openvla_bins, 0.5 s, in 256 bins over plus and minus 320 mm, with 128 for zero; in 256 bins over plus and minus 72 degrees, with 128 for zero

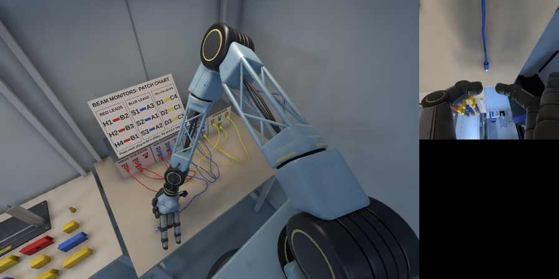R -224 364 847, -36 85 39, 56 53 -63, 24, tips 0 -25 158, 30 122 159, 0 22 160, -30 123 158. Camera 952, 0 -67 -75

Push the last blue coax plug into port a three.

125 143 143 118 120 132 39 128 128 128 128 128 128 128 128 128 128 128 128
